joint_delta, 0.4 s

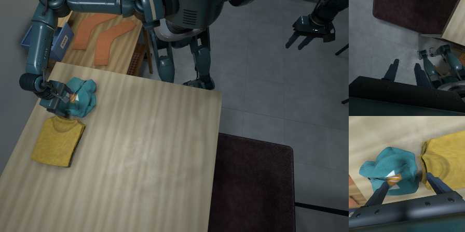R joints 59 108 -82 79 -76 75 -89, 207 -686 94, -5 3 -100, 85 -53 -6, 100. L joints 113 68 -89 113 -73 107 21, 382 308 288, 0 0 -100, -46 -89 0, 42. Torso joints 346. Base. Camera 688 -368 884, -30 15 -94, 36 93 4

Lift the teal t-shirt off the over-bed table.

R521590472648485452558500 L499500499501499498500500 T501 B500500500
